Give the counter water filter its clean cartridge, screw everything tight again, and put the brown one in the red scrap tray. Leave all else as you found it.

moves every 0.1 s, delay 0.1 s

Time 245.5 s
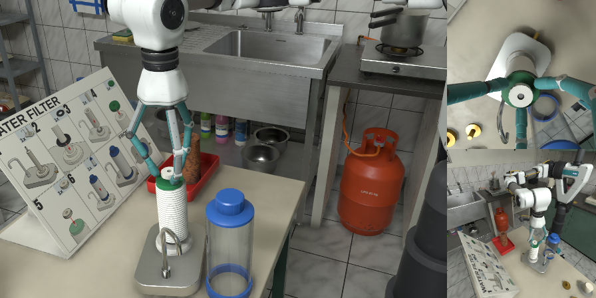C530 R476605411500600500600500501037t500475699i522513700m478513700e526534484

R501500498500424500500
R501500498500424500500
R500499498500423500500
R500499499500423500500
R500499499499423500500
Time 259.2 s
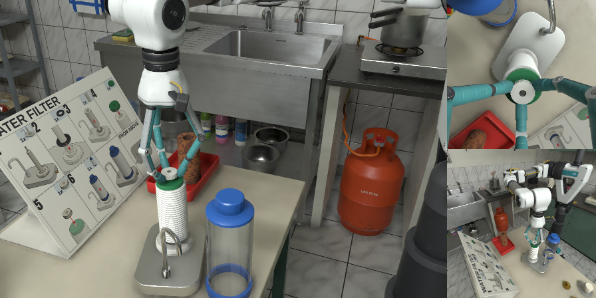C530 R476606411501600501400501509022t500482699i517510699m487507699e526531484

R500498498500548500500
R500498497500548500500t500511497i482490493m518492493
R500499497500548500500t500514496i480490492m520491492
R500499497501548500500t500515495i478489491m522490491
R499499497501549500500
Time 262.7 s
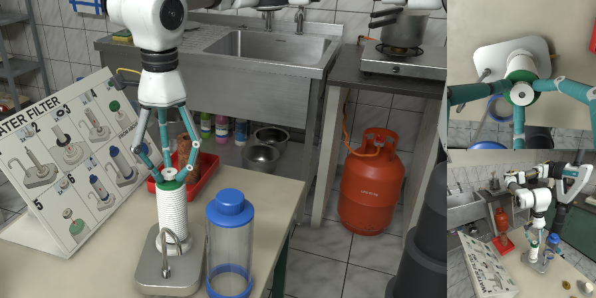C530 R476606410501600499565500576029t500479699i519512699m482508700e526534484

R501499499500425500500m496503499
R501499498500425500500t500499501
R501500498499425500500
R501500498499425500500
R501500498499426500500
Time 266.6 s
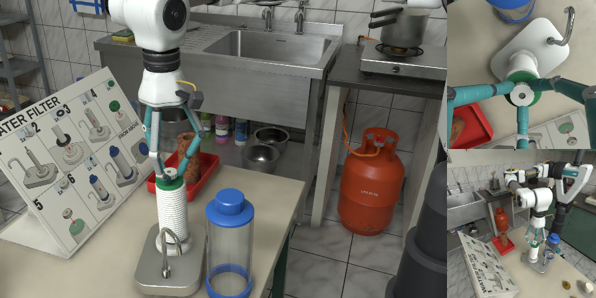C530 R476606410500600501402501479022t500483699i516507699m485511699e526531483

R500499498500545501500i473489489m522483489
R500499499500546500500
R500498499500546500500
R500498500500546500500
R500498500500546500500
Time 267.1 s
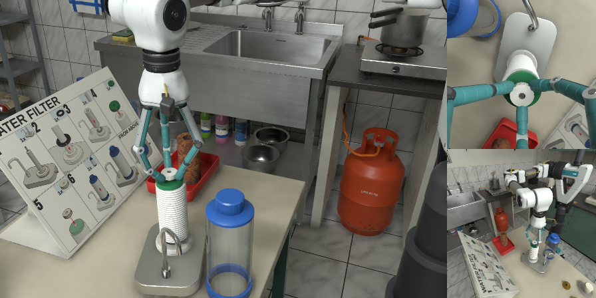C530 R476606410500600501407500538022t500483699i515508699m484510699e526531483

R500498500500546501500
R500498501500546501500
R501498501500546501500i473490489m523482489
R501498501500546500500
R501498501500546500500
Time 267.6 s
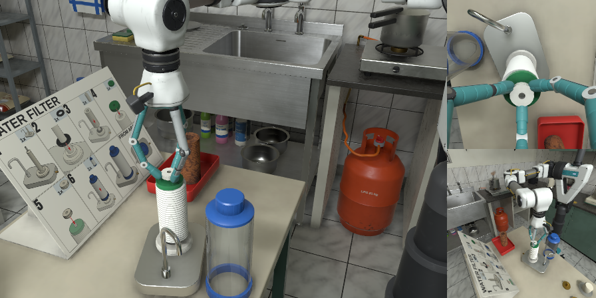C530 R476606410500600500446500584022t500483699i515508699m484510699e526532484

R501498501500545500500
R501498501500545500500
R501498501500546500500
R501498501500546500500
R502498501501546500500
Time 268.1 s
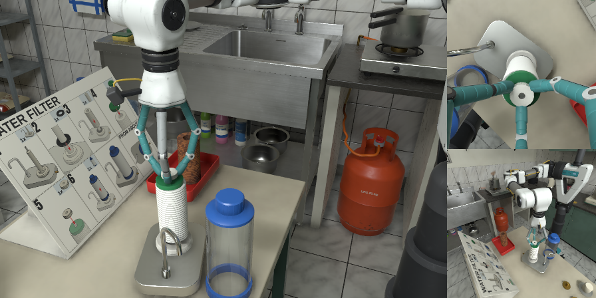C530 R476606410500600499503501600022t500483699i515508699m484509699e526533484

R502498501501546500500
R502497500501546500500
R502497500500546500500
R502497500500546500500
R502498500500542500500
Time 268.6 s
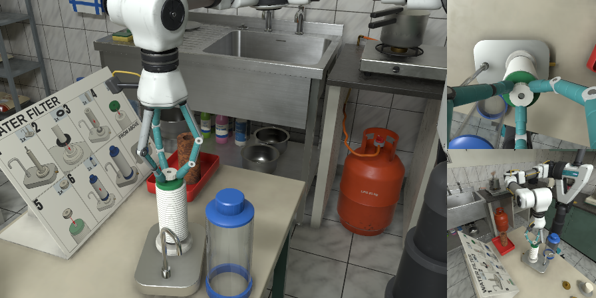C530 R476606410500600500560500580022t500483699i514508699m483509699e526533484

R502498500500537500500
R502498499500532500500
R503498499500528500500
R503498499500527500500
R503498499500526500500
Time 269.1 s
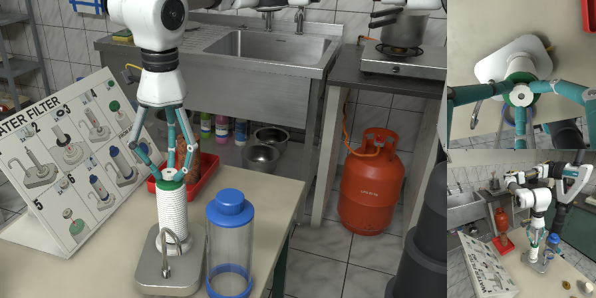C530 R476606411500600499591501541022t500483699i514509699m483509699e526534484

R503498498501526500500t500520494m525484489
R503498498501526500500
R502498498500526500500
R502498498500526500500
R502498498500526500500
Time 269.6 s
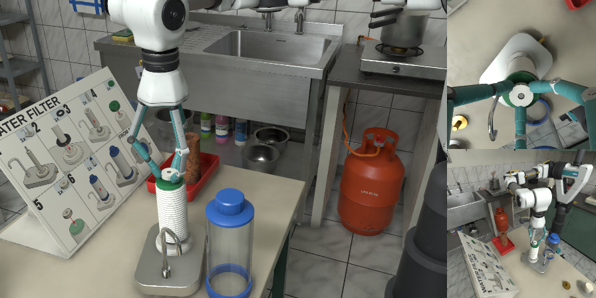C530 R476606411499600500600501507022t500483699i514509699m483509699e526535484

R502499498500525500500
R501499498500525500500
R501498498500526500500
R501498498500526500500
R502498498500526500500
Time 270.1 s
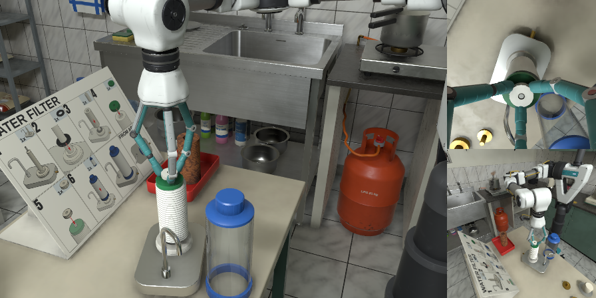C530 R476606411499600500596501473022t500483699i514509699m483509699e526535484

R502498498500526500500
R502498498500526500500m526485488
R502498498500526500500
R501498498500526500500
R501498498500526500500
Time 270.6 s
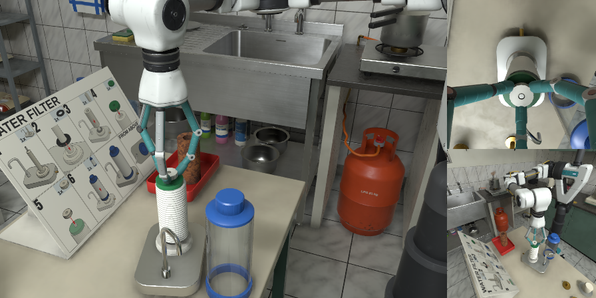C530 R476606410499600500581501442022t500483699i514509699m483510699e526536484

R501498498500526500500
R501498498500526500500
R501498498500526500500
R501498498500526500500
R501498498500526501500
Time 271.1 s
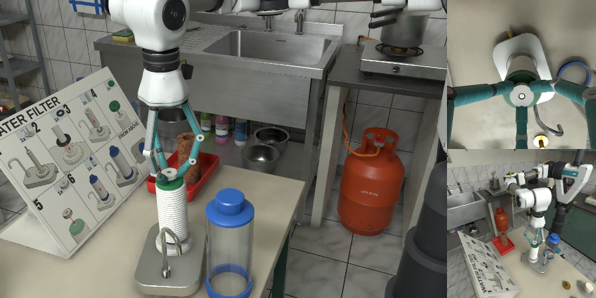C530 R476606410499600500556501417022t500484699i514509699m483510699e527537484

R501498498500526501500
R501498498500526500500
R501498498500526500500
R501498498500526500500
R501498498500526500500
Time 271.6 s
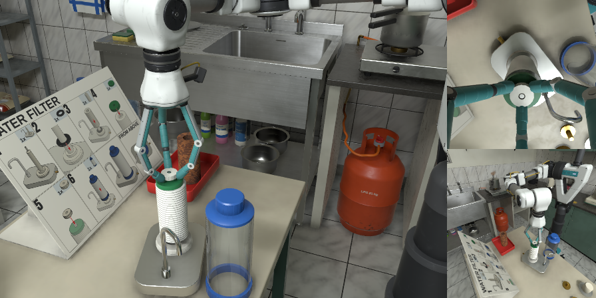C530 R476606410499600500525501403022t500484699i514509699m483510699e527537484

R500498498500526500500t500518494m525483488
R500498498500522500500
hold
R500498499
hold
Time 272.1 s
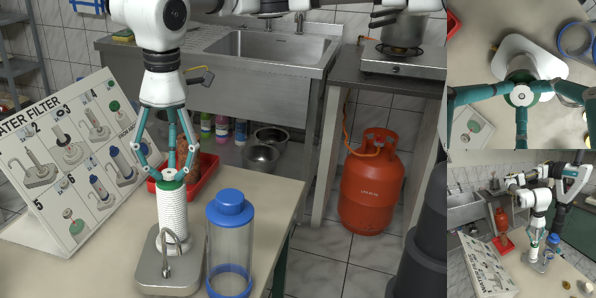C530 R476606410499600501495501400022t500483699i514509699m483510699e527538483

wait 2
Rt500514496i480492492m519487492
Rt500505499i493497498m507496498
R500498498t500499500i501500500m499500500
Rt500499500i501501500m499501500
Rt500498500i501501500m498501500
Rt500498500i501501500m498501500
Rt500494500i504503500m496502500
Ri504503500
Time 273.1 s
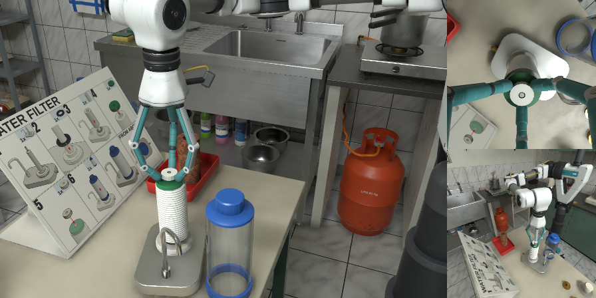C530 R476605410499600501492501400028t500480700i517510699m481511699e527538483

Rm498501500
hold
R501499499500497500500i501500500
R501499499501479500500
R501499499501457500500
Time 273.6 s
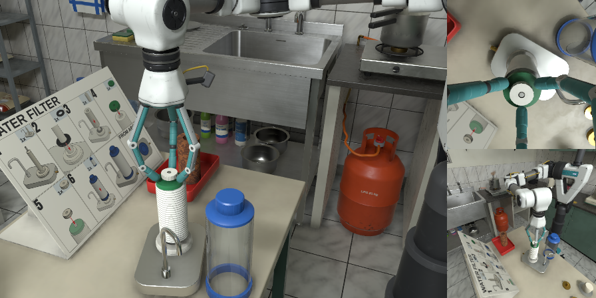C530 R476605410499600501492501400037t500475700i521513700m478513699e527538483

R501499498501440500500
R501499498500431500500
R501499498500428500500
R501499499500427500500
R501499499501426500500
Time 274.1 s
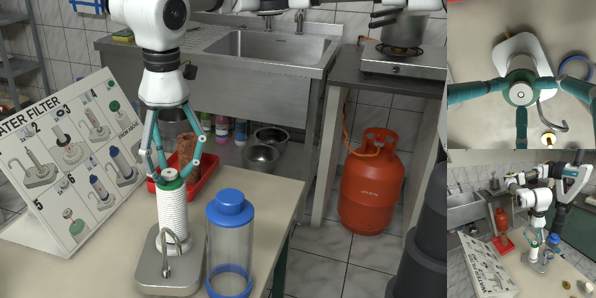C530 R476605410499600500559501419038t500475700i522512700m478513699e526536484

R501499499501426500500
R501499498501426500500
R501499498500426499500
R501499499500426499500
R500499499500426500500
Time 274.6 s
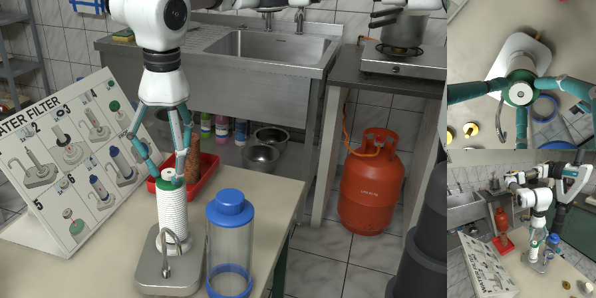C530 R476605410499600500600501504038t500475700i522512700m478513699e526534484

R501499499500427500500
R501499499500427500500
R501499499501426500500
R501498499500426500500
R501498499500426500500
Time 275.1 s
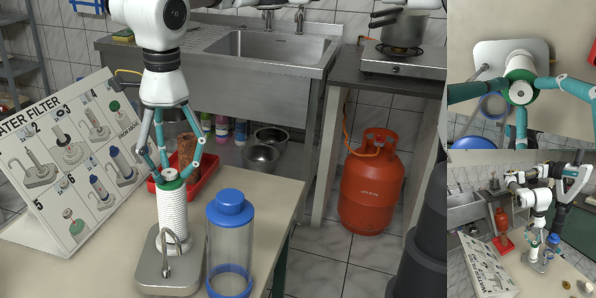C530 R477606411500600500552500585038t500475700i522512700m478513699e526533484

R501499499500426500500
R500499499501426500500
R500499499501426500500
R500499499501426500500
R501499499500427499500
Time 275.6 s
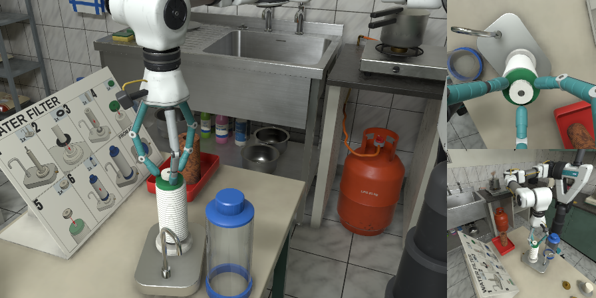C530 R476605411500600500458500591038t500475700i522512700m478513699e526532484

R501499499500427499500
R501499499500430499500
R501499499500448500500
R501499499500469500500
hold
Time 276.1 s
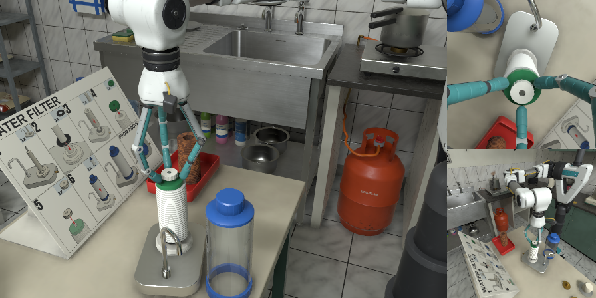C530 R476605411500600501402500520038t500475700i522512700m478513699e526531484

Rt500503500i497499500m502499500
Rt500506500i496498500m504498500
Ri496498500
Rt500506500i496497500m503498500
Rt500506500i500499500m503498501
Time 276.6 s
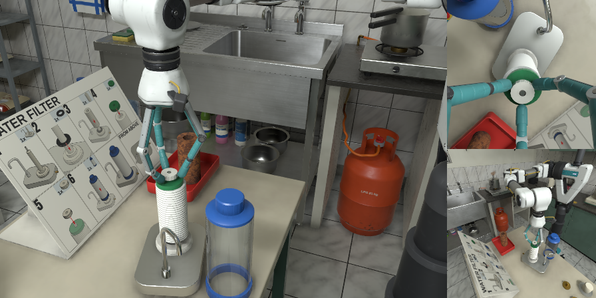C530 R476605411500600501400500509031t500479700i519511700m481512699e526531484

Rt500501500m503498501
Rt500500499m504497500
Rm505497500
Rt500503499i498499499m502499499
Rt500511497i489494496m510495496
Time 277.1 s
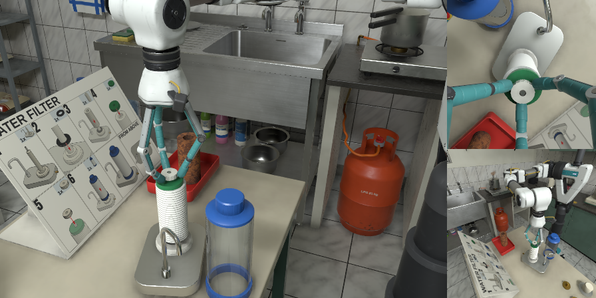C530 R476605411500600501400500509027t500480700i519511700m485509700e526531484

R501499498t500517495i481490493m518490492
Rt500520493i477487491m522487490
Rt500518494
Rt500520493i475486490m524486490
Rt500522492i472484488m527485488
Rt500525491i469482487m530483486
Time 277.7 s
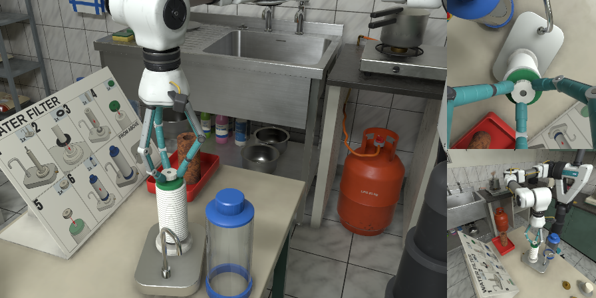C530 R476605411500600501400500509022t500483699i518510699m486508699e526531484

Ri469482486m530484486
Rt500519493i476486490m523488490
Rt500506498i492495497m508496497
Rt500499500i501500500m500501500
Rt500499500i501501500m499501500
Rt500499500i502501500m499501500
Rt500498500i502501500m499501500
Rt500498500i502501500m498501500
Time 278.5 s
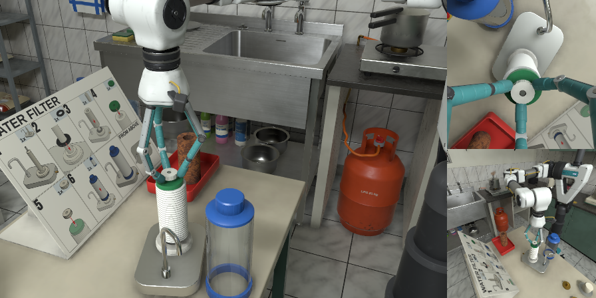C530 R476605411500600501400500509027t500481699i519511699m484509699e526531484

Rt500498500
Ri499499500m498501500
Rt500498500i499499500m498502500
Ri499500500m498502500
R501500498
R500501497t500502500i498499500m503499500
Rt500504500i496498500m504498500
Rt500504500
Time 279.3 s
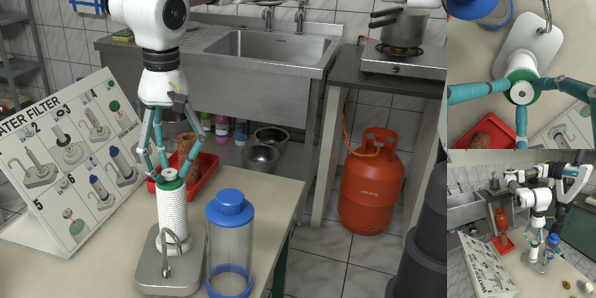C530 R476605411500600501400500509032t500477699i520511699m481511699e526531484

Rt500504500i496498500m504497500
Rt500499500i496498500m500499500
Rt500505499i494496498m507496498
Rt500515495i483490493m519489492
Rt500523492i475485489m528485488
Rt500518494i480488492m522488491
Rt500516494
Rt500516495i480488492
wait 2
R501499498500505500500
R501499498500514500500
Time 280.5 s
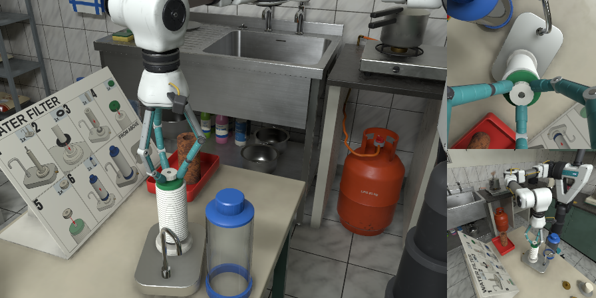C530 R476606410500600501400500509023t500482699i515509699m485509699e526531484

R501499498500523500500
R501499498500529500500
R501499498500532500500i478491491m520486491
R501499498500533500500
R501499498500533500500
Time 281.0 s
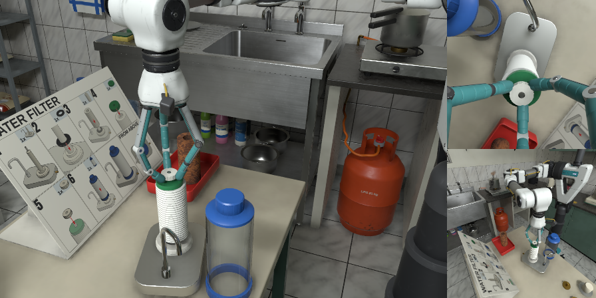C530 R476606410500600500405500531023t500482699i516507699m486510699e526531484

R501499498500532500500
R501498498500531500500
R501498498500529500500t500515495i478492492m520485491
R501499498500528500500
R501499498500527501500
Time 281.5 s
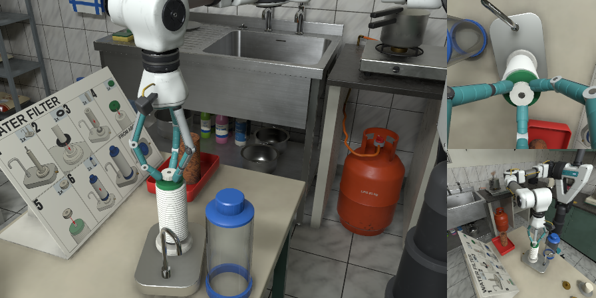C530 R476606410501600500427500568023t500482699i516508699m485510699e526532483

R501499498501527501500
R501499498500526500500
R501499498500526500500
R501499498500526500500
R501499498500526500500t500516495i476491491m522483490
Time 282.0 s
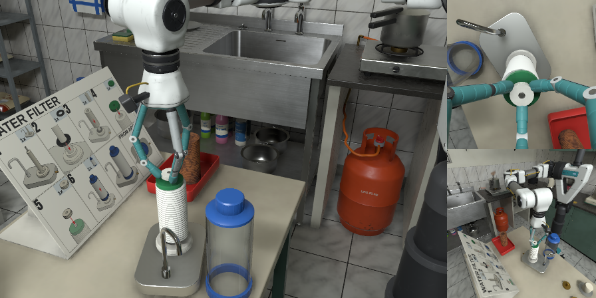C530 R476606410500600500456500590023t500482698i515509699m485510699e526532483

R501499498500526500500t500514496i477492492m521484491
R501499498500526500500t500515495i476491491m522483490
R501499498500526500500t500518494i473489489m525481488
R501499498500526500500t500520493i470487487m528480486
R501499498500526500500t500521492i468487486m530479485
